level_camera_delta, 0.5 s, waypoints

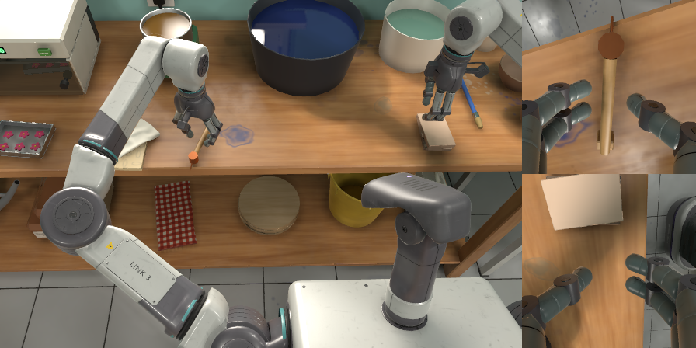R 405 727 685, 0 100 0, 0 0 -100, 30, tips 0 -24 146, 12 23 147, -12 23 146. L -140 816 667, 0 100 0, -95 0 31, 32, tips 0 25 145, 12 -24 147, -12 -24 147. Camera 1715, 1 83 56, 100 -2 0

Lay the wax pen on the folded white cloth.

R500500500500500500501t500500500i500500500m500500500 L500519500500500500500t500500500i500500500m500500500
